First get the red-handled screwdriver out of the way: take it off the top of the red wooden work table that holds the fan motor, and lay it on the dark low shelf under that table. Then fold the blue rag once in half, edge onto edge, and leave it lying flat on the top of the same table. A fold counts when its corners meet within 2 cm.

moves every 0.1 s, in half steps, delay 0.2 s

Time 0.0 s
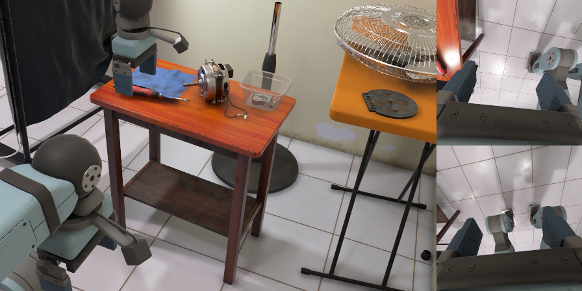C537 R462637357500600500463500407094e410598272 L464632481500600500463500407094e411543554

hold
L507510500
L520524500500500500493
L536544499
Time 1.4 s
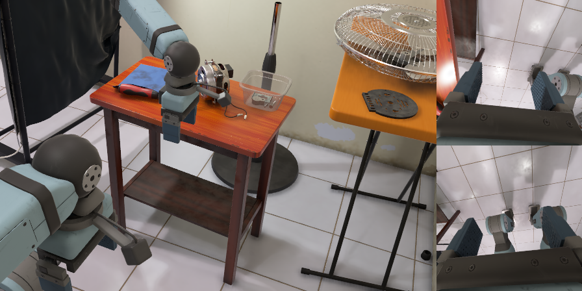C537 R462637357500600500463500407094e410598272 L489663480499600500463500407077e425583550

hold
L502500501
Le494512501
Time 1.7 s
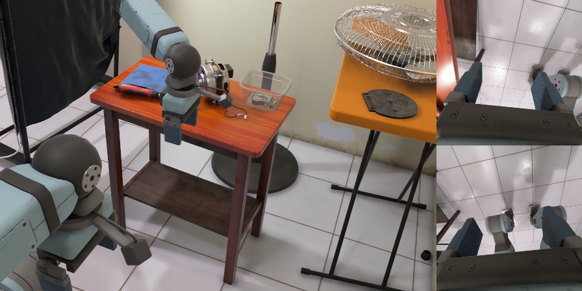C537 R462637357500600500463500407094e410598272 L489663480500600500463500407077e426583550

Le492518501
Le487528500
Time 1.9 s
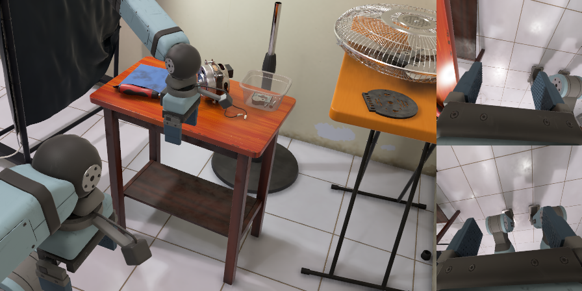C537 R462637357500600500463500407094e410599272 L489663480500600500463500407077e425584550

Le486534499
Le484538498
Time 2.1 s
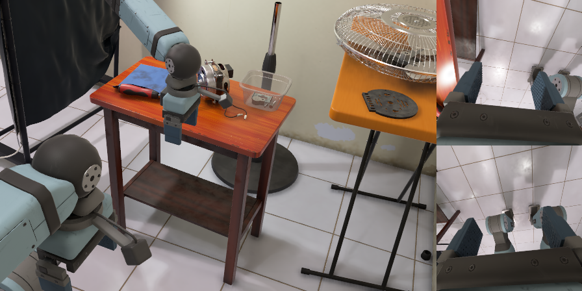C537 R462637357500600500463500407094e410598272 L489663480500600500463500407077e424587550

Le482544497
L501500498e479552495
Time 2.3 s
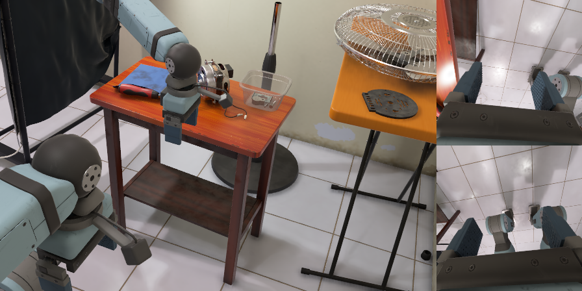C537 R462637357500600500463500407094e410599272 L489663480500600500463500407077e422591550

Le474562491
Le471570486
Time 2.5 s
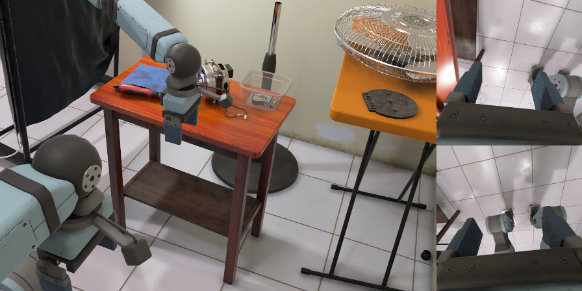C537 R462637357500600500463500407094e410599272 L489663480500600500463500407077e420596549

Le470578480
Le469582475
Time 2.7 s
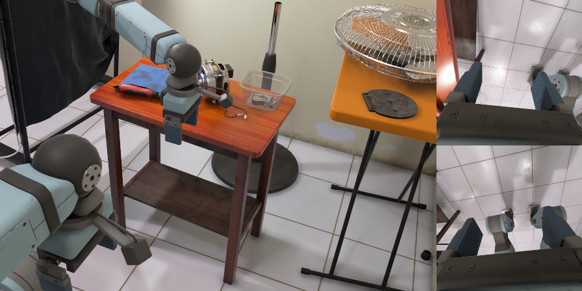C537 R462637357500600500463500407094e410598272 L489663480500600500463500407077e417604548

Le469582467
Le471582461
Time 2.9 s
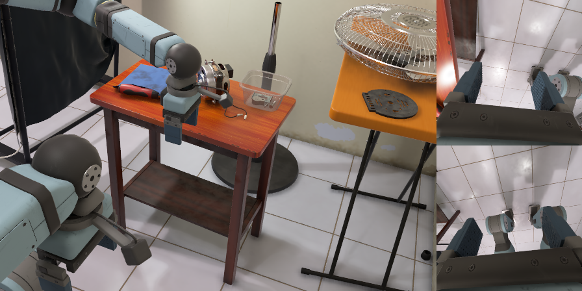C537 R462637357500600500463500407094e410599272 L489663480500600500463499407077e413613545

Le472580457
Le476578452
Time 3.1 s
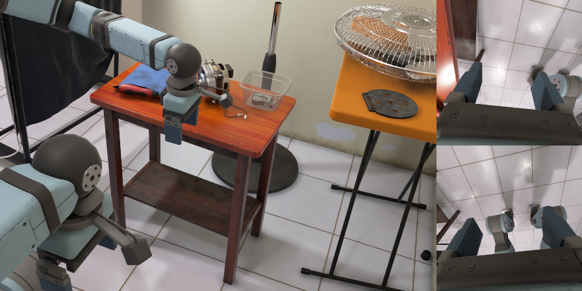C537 R462637357500600500463500407094e410598272 L489663480500600500463499407077e410622541

L500500500e483552465
Le494520485
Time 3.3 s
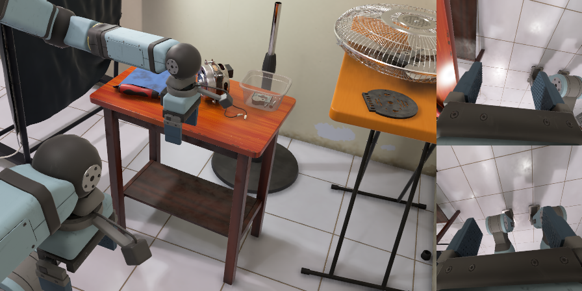C537 R462637357500600500463500407094e410598272 L489663480500600500463499407077e407631535

hold
hold
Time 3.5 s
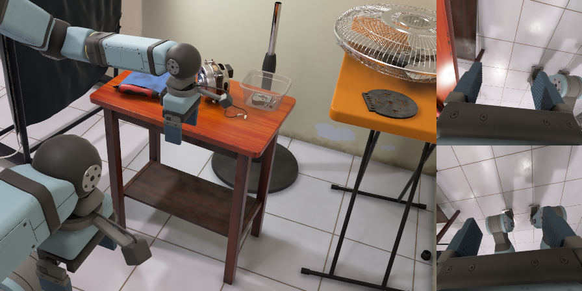C537 R462637357500600500463500407094e410598272 L489663480500600500463500407077e406633533

hold
L492498521
L482498544
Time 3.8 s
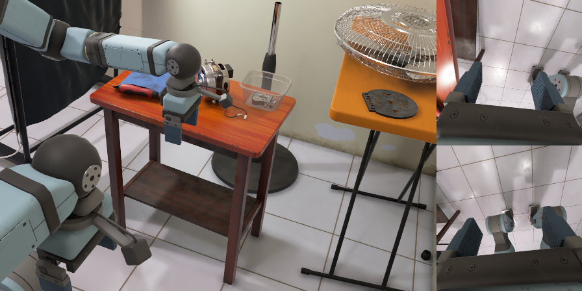C537 R462637357500600500463500407094e410598272 L489663480500600500463500407077e406633533

L473498567500498500500
R500500500 L467496585
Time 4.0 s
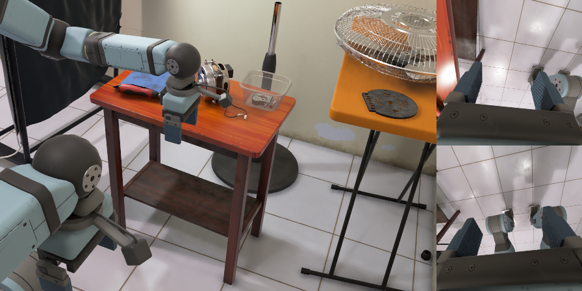C537 R462637357500600500463500407094e410598272 L487663485500600500463500407077e403632536

L463496597500498500500
L463496600500498500497
